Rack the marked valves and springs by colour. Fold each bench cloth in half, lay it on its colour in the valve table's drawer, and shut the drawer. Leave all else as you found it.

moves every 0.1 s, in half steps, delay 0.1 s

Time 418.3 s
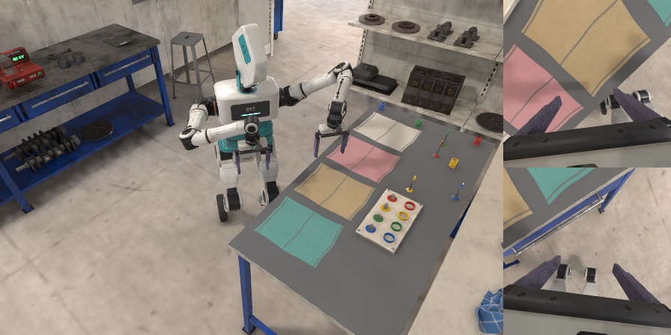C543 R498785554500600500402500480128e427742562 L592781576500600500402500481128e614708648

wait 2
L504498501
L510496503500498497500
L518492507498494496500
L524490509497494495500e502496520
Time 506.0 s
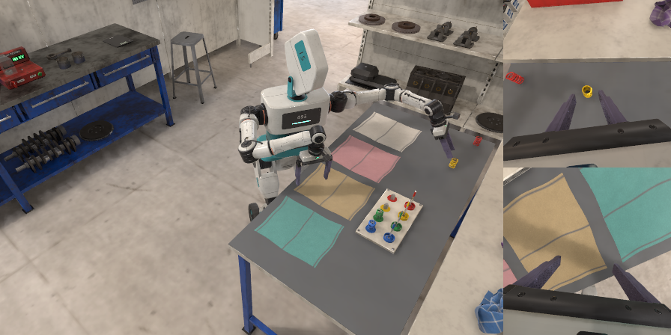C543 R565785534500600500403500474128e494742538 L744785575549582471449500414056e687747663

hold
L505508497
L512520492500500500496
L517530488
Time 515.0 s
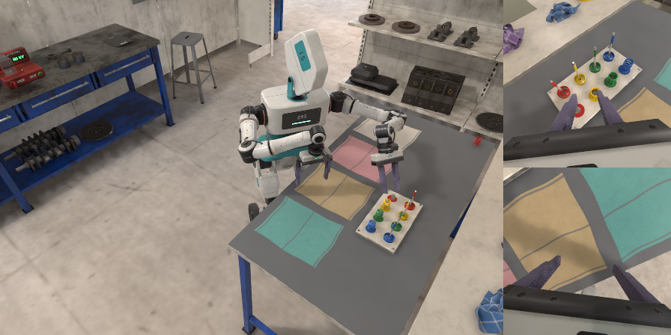C543 R565785534500600500403500474128e494742538 L652778512519581444405501469048e679752607

L572490570498480499500
L572492570498480499500
L570494569498480499500e526490571
L570494569498480499500
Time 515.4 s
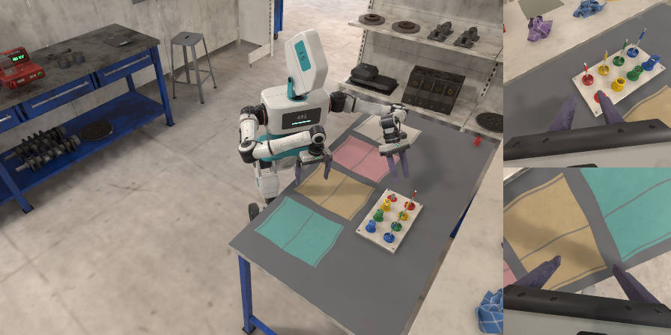C543 R565785534500600500403500474128e494742538 L668776527528580446411501455051e686751623

L572494567498480499505
L576496565498482499500
L577496564498482499500
L578498562500482497500
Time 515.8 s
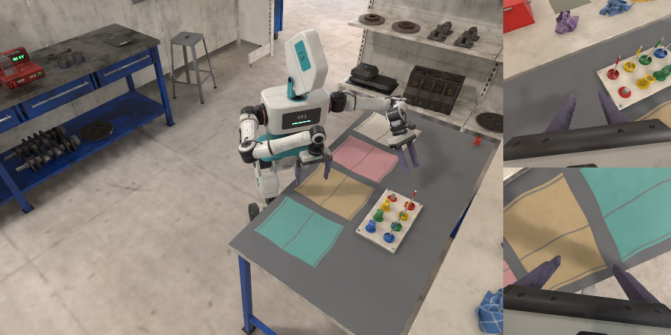C543 R565785534500600500403500474128e494742538 L685775542536578449418500443056e689750640

L579502561500482497500
L582504561498482499500
L584504559498482499500
L582504558498482496500
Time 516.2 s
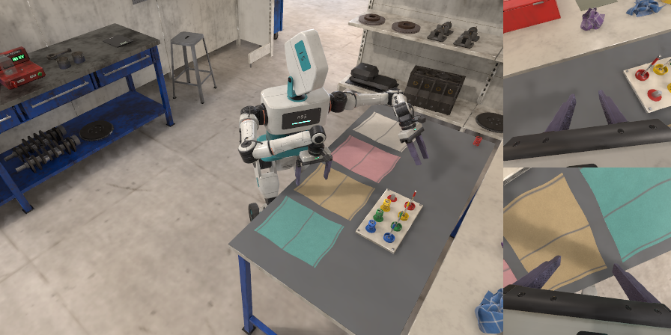C543 R565785534500600500403500474128e494742538 L700775554543577453425501433056e689749653

L582506555498482496500
L582506555500482497500
L583504556500482497500
L583502556498482496500
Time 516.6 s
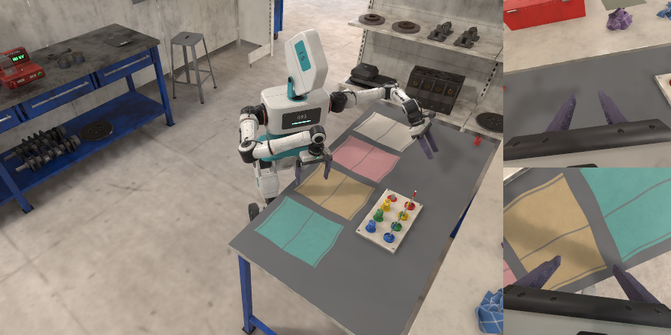C543 R565785534500600500403500474128e494742538 L721776568551576459436502423056e686746668

L585502555498482496500
L586504553498484496500e490498531
L587508554498484496500e491504526
L586508556498482496500e492498519
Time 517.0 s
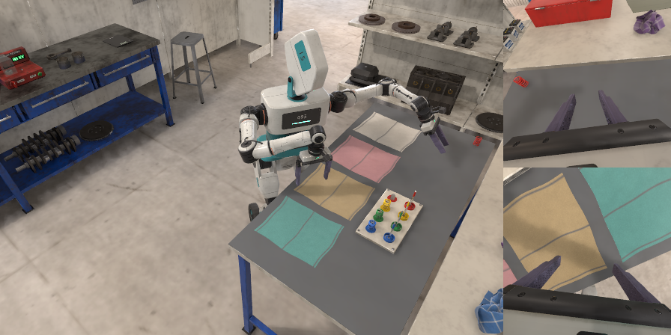C543 R565785534500600500403500474128e494742538 L738777578557574464445502416056e684745673

L582508558498482496500
L582506558498482496500
L583504556497482497500
L583506553497482497500
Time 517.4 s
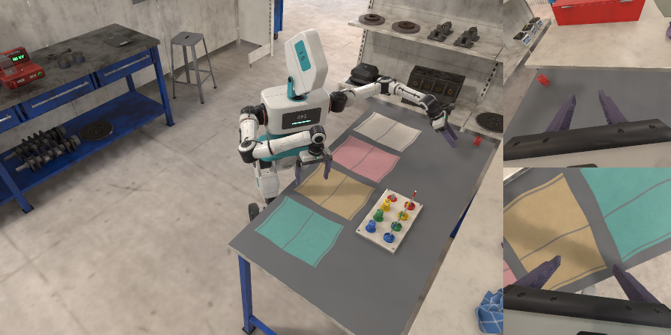C543 R565785534500600500403500474128e494742538 L756779591563572472457502410056e683744677

L583508553498482496500
L582506555498484496500
L580504557498484496500
L580504557498482496500
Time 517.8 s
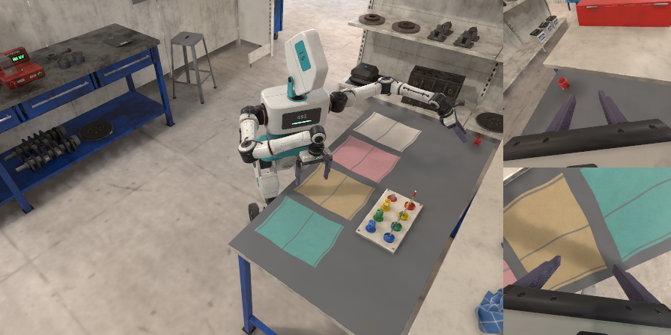C543 R565785534500600500403500474128e494742538 L777780605568570480471501404056e683744676

L579506552498482496500
L565512541498486496500
L545518530500490497500
L524522515
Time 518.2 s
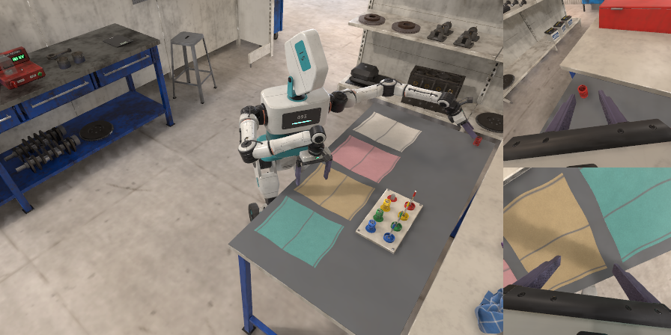C543 R565785534500600500403500474128e494742538 L791783615571569486481500402056e685745671

L507522504
L500514500
hold
L500500500
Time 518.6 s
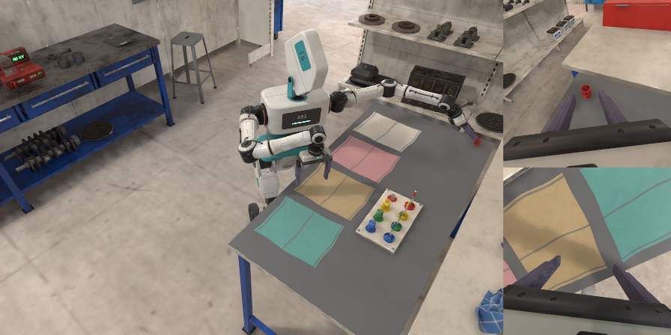C543 R565785534500600500403500474128e494742538 L792786615572568487482500402056e685745671

hold
L501502498
L510508498
L518518497500500500495
L525526495
L528528495
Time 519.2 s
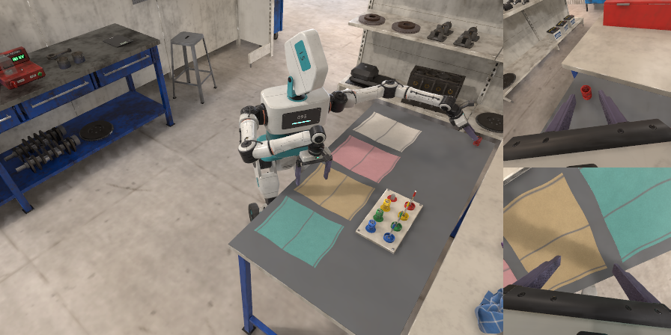C543 R565785534500600500403500474128e495742538 L795789615572569487482500402056e686747667

L531530494
L531530494501500498497
L528526495
L521520497
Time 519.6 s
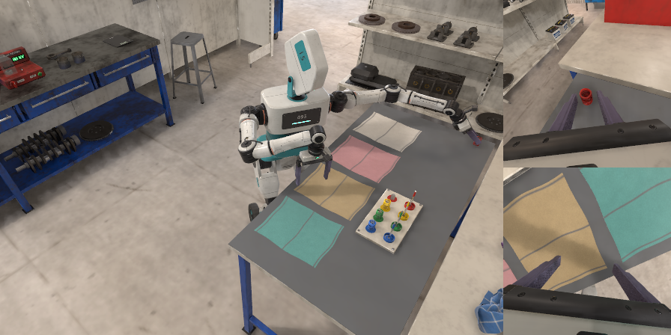C543 R565785534500600500403500474128e495742538 L801795614572568487482501402048e688749661

L511510499
hold
hold
L500500500500500500492
hold
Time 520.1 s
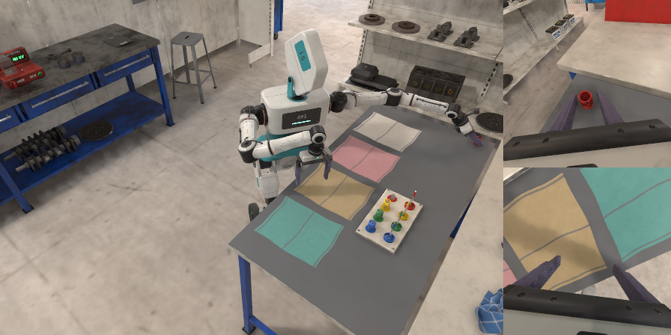C543 R565785534500600500403500474128e494742538 L804798613572568487482501402048e689751656

hold
hold
L500500500500500500492
hold
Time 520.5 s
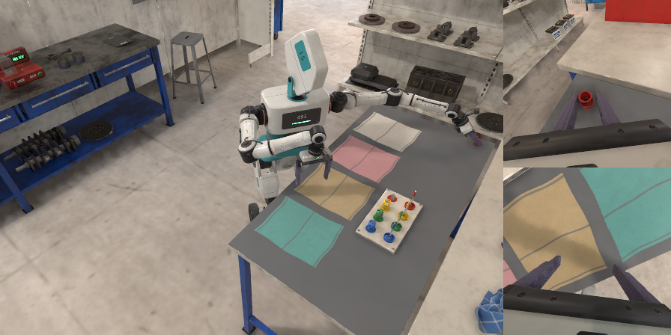C543 R565785534500600500403500474128e495742538 L804798613572568487482501402032e689751656

L500500500500500500492
hold
L500500497500500500492
hold
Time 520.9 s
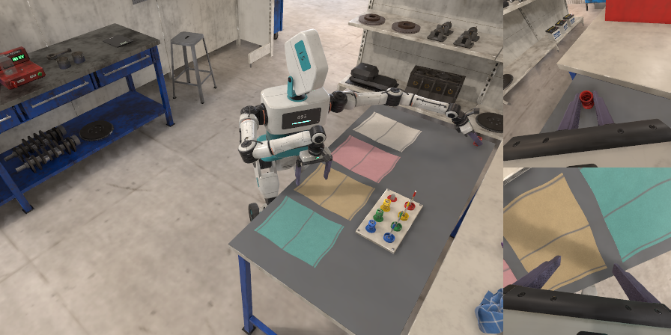C543 R565785534500600500403500474128e495742538 L804798613572568487482501402028e689751656

L500500500
hold
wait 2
L499486502
L497470500
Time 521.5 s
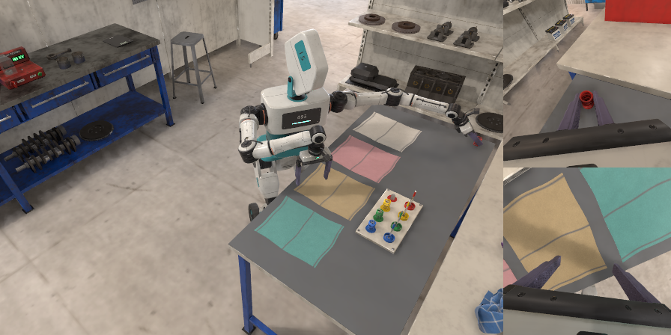C543 R565785534500600500403500474128e495742538 L804797613572568487482501402028e689751656

L496456499
L496448499
L488444498
L480444493500502500500
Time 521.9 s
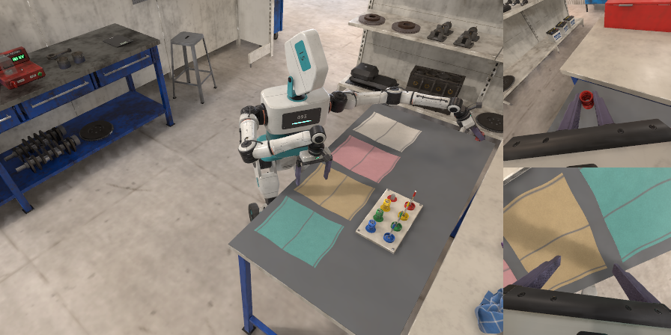C543 R565785534500600500403500474128e495742538 L802786613572568487482501402028e688749658

L457454480500506500500
L433468465500512500500
L419486456500516500500
L415498452499516502500e486494551
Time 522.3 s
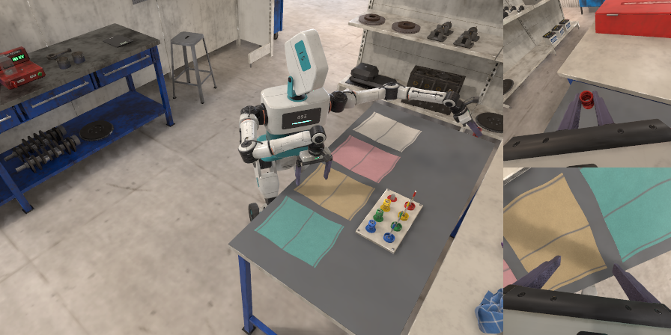C543 R565785534500600500403500474128e495742538 L789778606571568482474501403028e686746668

L412502450499516502500e487500541
L410500449499518502500
L411500447500518503500
L413500448500518503500
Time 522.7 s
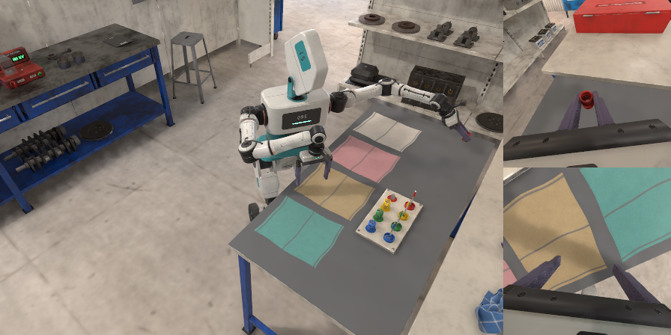C543 R565785534500600500403500474128e495742538 L772778597569567474464501407028e684746675

L414500447500518503500
L414502447500516503500
L413500446500516500500
L411498444500518500500
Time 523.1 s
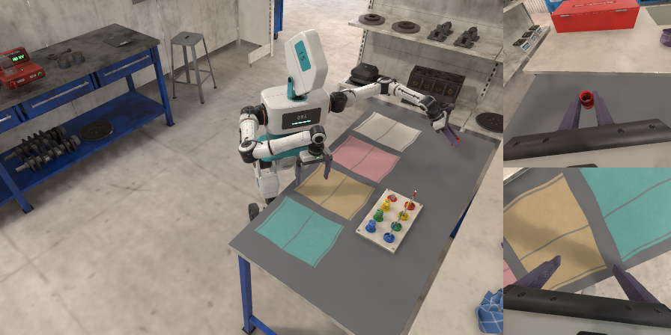C543 R565785534500600500403500474128e495742538 L751777583564568465451501413028e682745677

L411498444499518502500
L411500447500518503500
L412500450502518501500
L412498450500516500500
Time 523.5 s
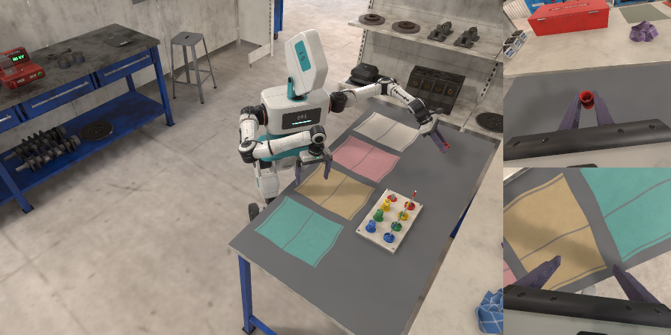C543 R565785534500600500403500474128e495742538 L731777572559568457440501420028e684745675

L412498450499516502500
L409500450500518503500
L411500447500518500500
L414502444500518500500
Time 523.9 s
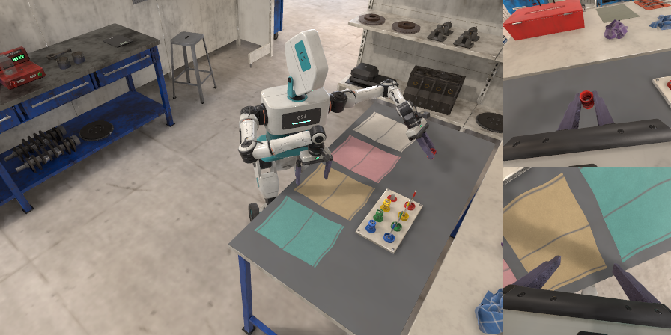C543 R565785534500600500403500474128e495742538 L711777561553568449430501428028e686746668

L415504442500518500500
L416502441500518500500
L417500437500520500500e512510432
Re497498500 L420500434500520500500e508504431
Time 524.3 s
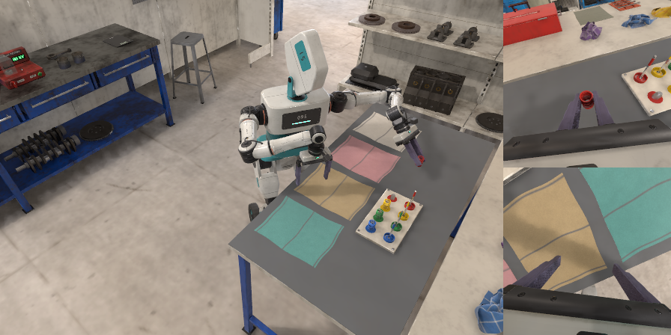C543 R565785534500600500403500474128e495742538 L692777547545568442421501439028e689749654

L423500433499522502500
L426500433499522502500
L427502431500522500500
L428500430500522500500e493504427
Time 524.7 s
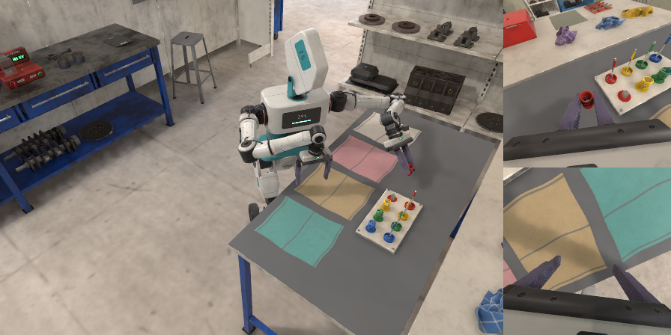C543 R565785534500600500403500474128e494742538 L678777534536568437413500451028e689750643

L430498431500522500500
L432496435497520500500
L444508446497516500500
L462520458500510500500
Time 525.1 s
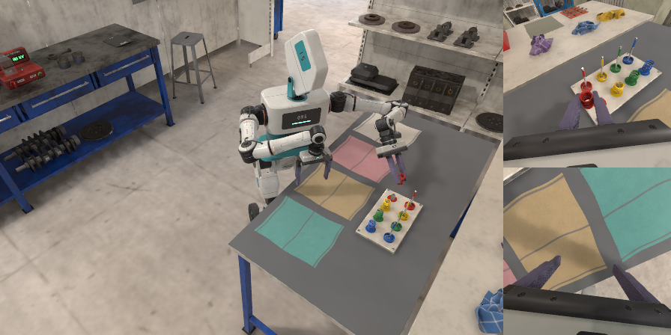C543 R565785534500600500403500474128e495742538 L661778518525568431406501466028e686752624

L478522474500506500500
L489520485
L495518491
L494518492
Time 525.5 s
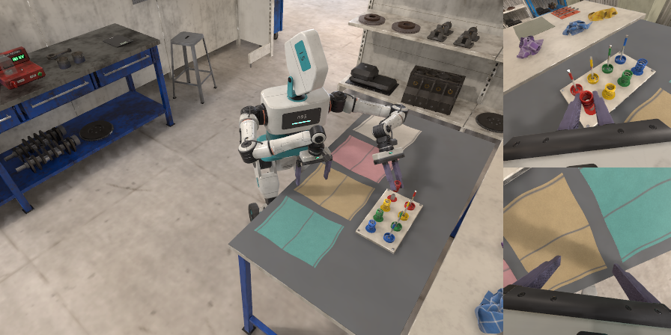C543 R565785534500600500403500474128e495742538 L658782514524568431405501468028e685754621

hold
L498502499
hold
L500500500
hold
L501506498
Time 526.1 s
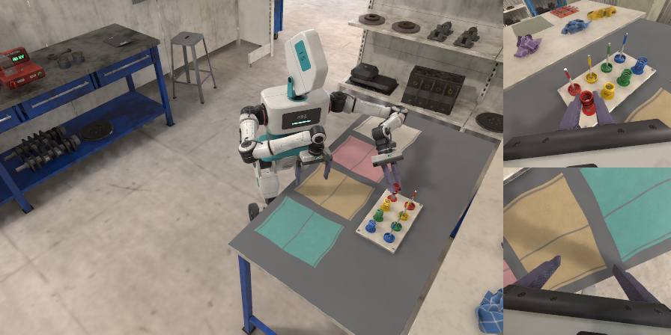C543 R565785534500600500403500474128e495742538 L657784513524568431405501468028e685755620

L503512497
L501516498
L502518501
L502520501
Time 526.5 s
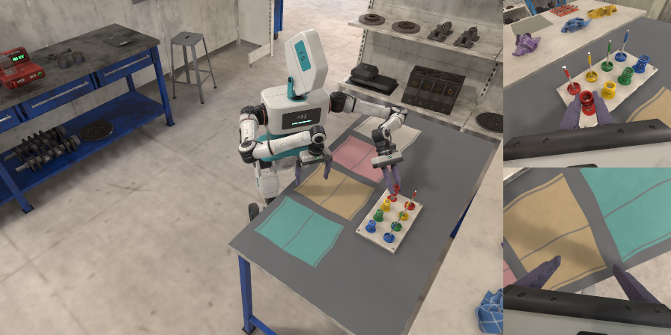C543 R565785534500600500403500474128e495742538 L658787513524568431405501468028e685756620

L500520500
L500520500
L500520500
L500518500
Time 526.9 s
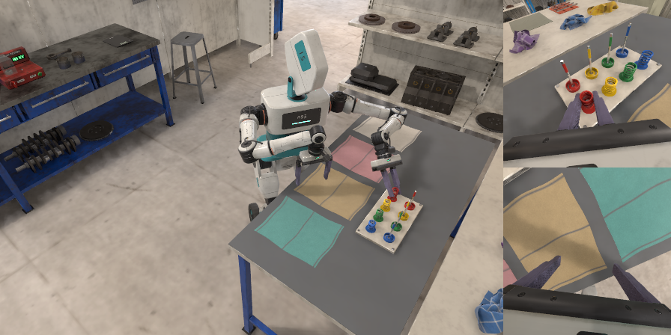C543 R565785534500600500403500474128e495742538 L658791513524568431405501468028e685757621

L500514500
L500510500
hold
L500500500
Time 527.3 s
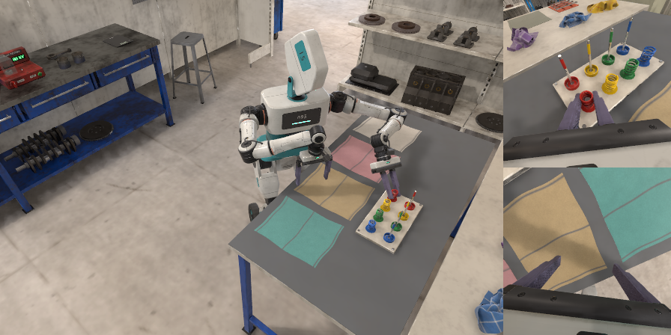C543 R565785534500600500403500474128e495742538 L658794513524568431405501468028e685759621

hold
L500500500500500500520
hold
hold
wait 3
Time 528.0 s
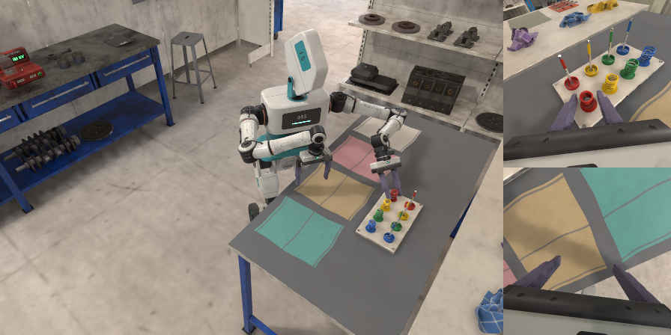C543 R565785534500600500403500474128e495742538 L658794513524568431405501468048e685759621

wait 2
L499488504
L495474509e503482503
L494460513
L493454518
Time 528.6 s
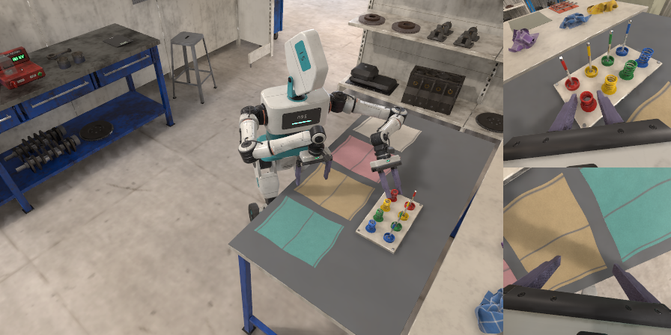C543 R565785534500600500403500474128e495742538 L657790514524568431405501468048e685756622

L491454521504506498500
L486460523508512496500
L482470522509520495500
L479482522514524493500
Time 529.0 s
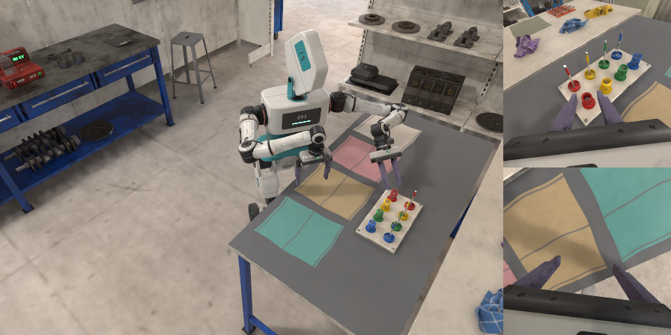C543 R565785534500600500403500474128e495742538 L655781519520570432403504475048e686752623

L478490521515528492500
L475492518515530492500
L478492521516528493500
L476492522516528493500
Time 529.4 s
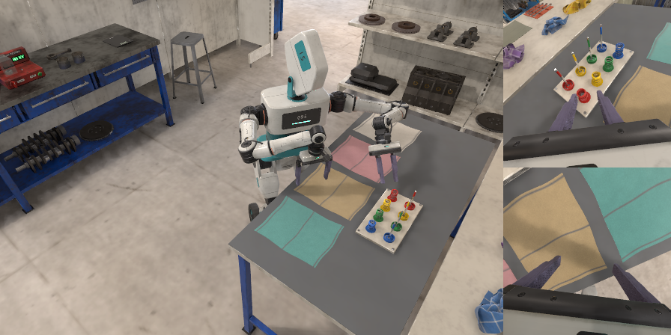C543 R565785534500600500403500474128e495742538 L650779523512576436401511494048e686750623

L476494522515530492500
L476494522515530492500
L479492522516530493500
L479492522516528493500
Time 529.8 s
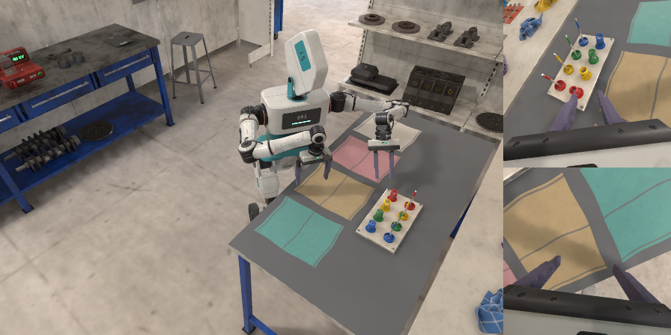C543 R565785534500600500403500474128e495742538 L644777529502583445404517521048e685748622

L479492522515528492500
L479492522516530490500
L481492520518530491500
L482492522516528493500e493482484
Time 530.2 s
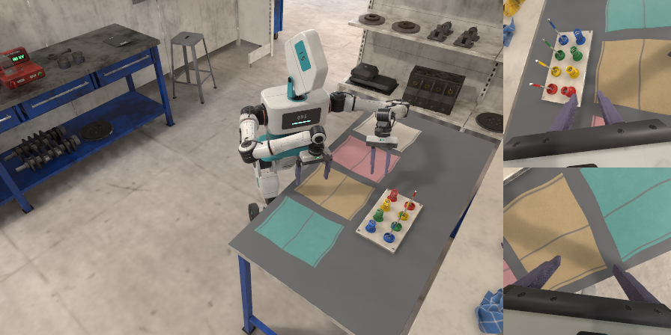C543 R565785534500600500403500474128e495742538 L640775534497589455412519544048e684745617

L481492523515528492500
L481492523515530492500
L481492523515530492500
L481490523515528492500
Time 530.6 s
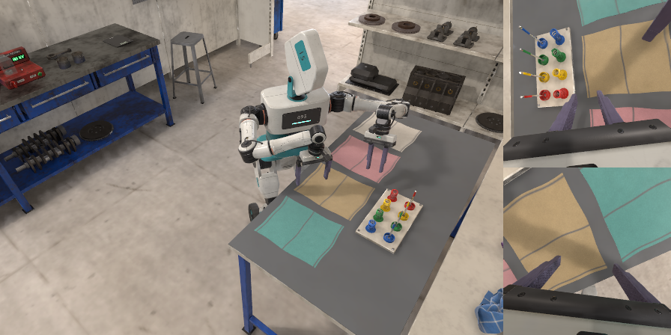C543 R565785534500600500403500474128e495742538 L636773539494594467426517565048e682742613

L481490523516528493500
L481492523518530491500
L482492524516530490500e485476480
L482490524515528492500e486466486
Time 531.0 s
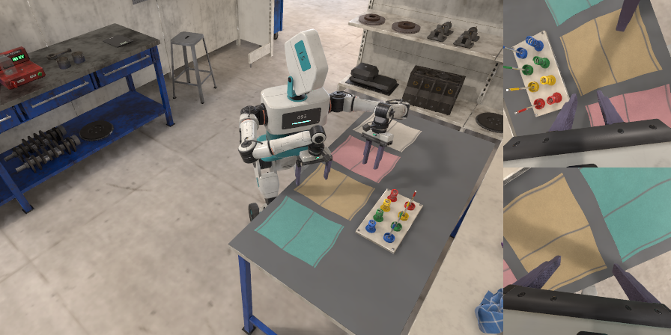C543 R565785534500600500403500474128e495742538 L631771544494598481444512582048e678738608

L482488524515528492500e486464488
L484490523515528492500e483464486
L485492521514526493500e485468490
L486492520512524495500e485470490
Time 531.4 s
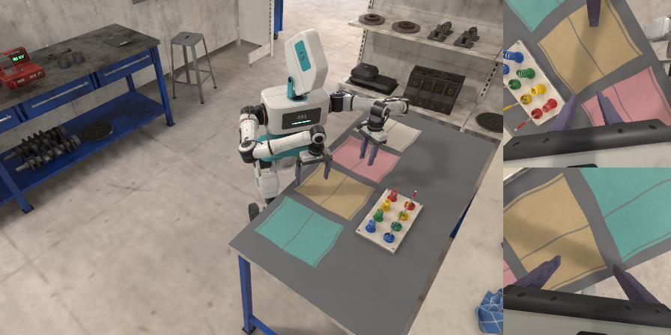C543 R565785534500600500403500474128e495742538 L628769549498600493464506593048e675730605

L490494515509518495500e488476493
L494498508505510497500e491482495
L497500503504506498500e494490498
L499500502
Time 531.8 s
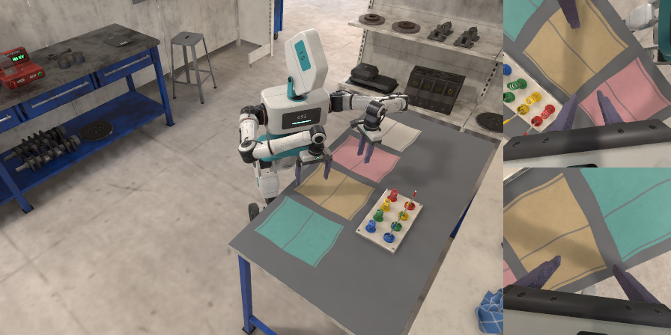C543 R565785534500600500403500474128e495742538 L626768552500600499474501597048e673727604

hold
hold
hold
B495500500
B485500500
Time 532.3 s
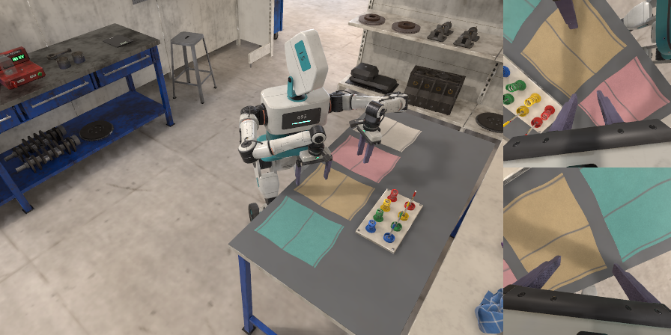C543 R565785534500600500403500474128e494742539 L626768552501600500476500597048e673726605

B474500500
B465500500
B457500500
B449500500
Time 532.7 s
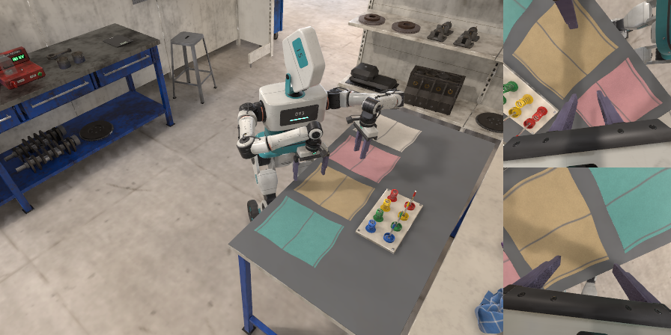C543 R562785546500600500403500474128e491742553 L623768564500600500475500597048e669726619

B443500499
B438500499
B435500500
B434500500
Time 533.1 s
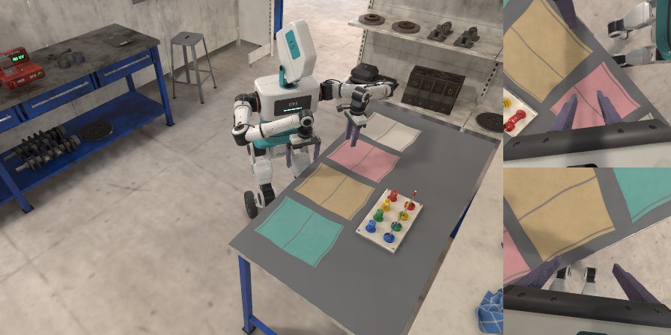C543 R555785571500600500403500475128e484742579 L616768589501600500476500597048e662726645

B434500500
B436500499
B439500499
B444500500
